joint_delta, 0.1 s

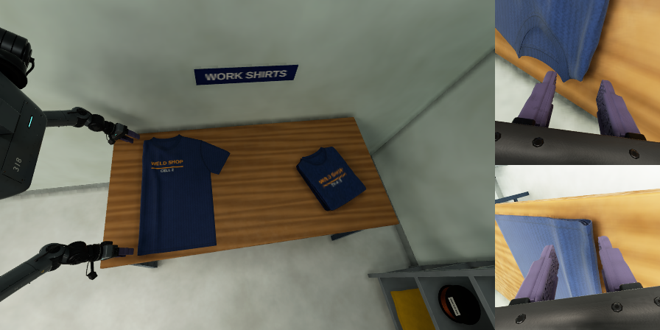R joints -34 32 -50 89 39 -15 -55, 142 -233 84, 60 0 -80, -80 0 -60, 48. L joints -40 -6 37 84 -35 -7 80, 140 393 84, 61 0 -79, -79 0 -61, 48. Torso joints 741. Base. Camera 586 -414 1271, 14 43 -89, 99 -15 8

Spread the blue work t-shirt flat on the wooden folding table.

R501542523594433366506505 L494493488594511343545505
